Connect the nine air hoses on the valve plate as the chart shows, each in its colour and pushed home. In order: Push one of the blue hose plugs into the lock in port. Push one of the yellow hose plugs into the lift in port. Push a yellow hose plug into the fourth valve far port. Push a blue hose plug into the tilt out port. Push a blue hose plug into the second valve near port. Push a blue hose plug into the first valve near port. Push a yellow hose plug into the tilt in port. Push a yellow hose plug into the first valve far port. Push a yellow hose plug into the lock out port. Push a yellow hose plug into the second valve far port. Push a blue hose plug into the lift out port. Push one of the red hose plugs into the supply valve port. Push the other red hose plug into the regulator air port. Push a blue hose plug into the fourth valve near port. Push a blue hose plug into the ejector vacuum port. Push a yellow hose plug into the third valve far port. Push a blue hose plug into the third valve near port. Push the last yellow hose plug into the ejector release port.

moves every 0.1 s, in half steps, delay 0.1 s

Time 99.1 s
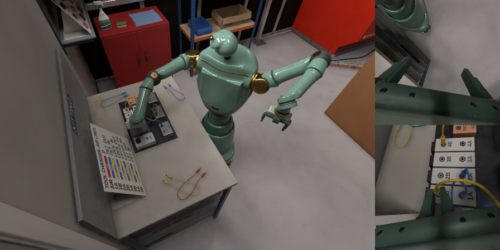C554 R409772456459575551577499564013e452709495 L622728419505599514586503448110e668653462

R498514501503500503500
R500510500
R500510500
R499514502
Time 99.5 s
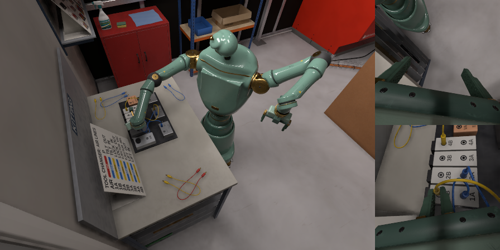C554 R409775456457574552577500564013e453712494 L622728419505599514586503448110e668653462

hold
R499504502
hold
hold
R499510502
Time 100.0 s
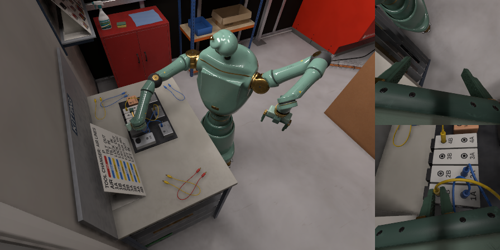C554 R409776456457574552577500564013e453712493 L623728420505599514586503448110e668653462

R499518502
R499522502
R499524502
R499522502
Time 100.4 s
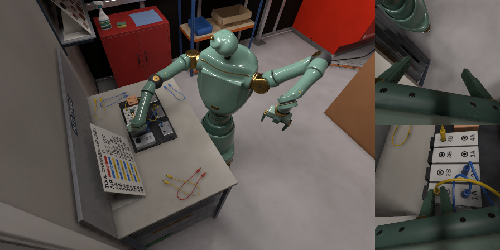C554 R409778456457573552577500564013e454714493 L623728420505599513586503448110e668653462

R499516502
R499512502
R499506502
R499504502
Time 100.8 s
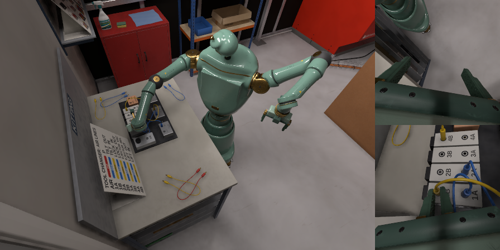C554 R409778456457573553577500564013e454714493 L623728420505599514586503448110e668653462

hold
hold
R499500502
R499498502500500500514
R499496502
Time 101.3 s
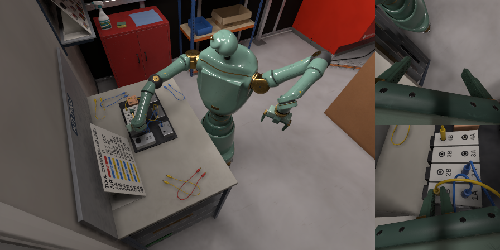C554 R409778456457574552577500564013e453714493 L623728420505599514586503448110e668654462

hold
hold
hold
hold
R509484490
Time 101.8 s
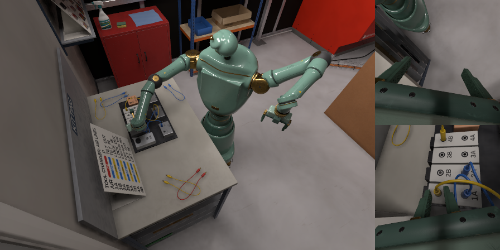C554 R409778456457574552577500564027e453714493 L622728419505599514586503448110e668653462

R518466480
R527438470498500499500
R529416471495500496500
R525400484481500485500
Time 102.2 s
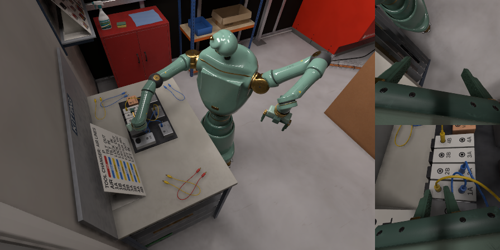C554 R413769452457574552577500564027e455706491 L622728419505599514586503448110e668653462

R517394505468500473500
R516392525455500461500
R523396535446500456500
R535402547442500453500
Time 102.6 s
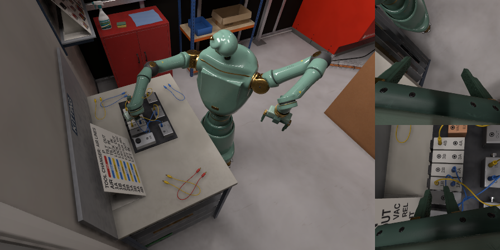C554 R416750452471589535577500564027e447694504 L622728419505599514586503448110e668653462

R542410557441500451500
R549422570442500449500
R555432577443500451500
R556442576451500460500
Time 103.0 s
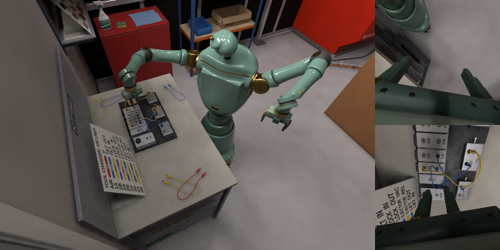C554 R427730465508599489577501564027e435695544 L622728420505599514586503449110e668654462

R552450568461500467500
R540464552479500480500
R526478534492500490500
R512490516
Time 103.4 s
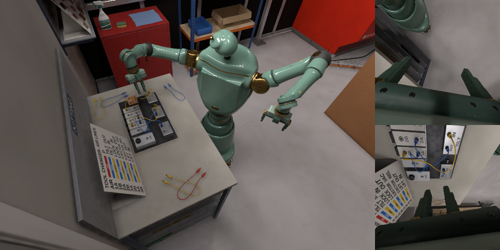C554 R436721477526591467577501564027e437700561 L622728420505599514586503449110e668653462

R505496505
hold
hold
hold
B500500496
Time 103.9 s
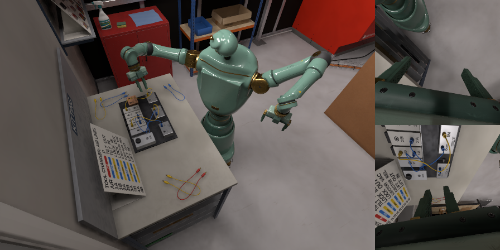C554 R437720478527590467577500564027e437700561 L622728420505599514586503448110e668653462

B500500489
B500500481
B500500472
B500500463
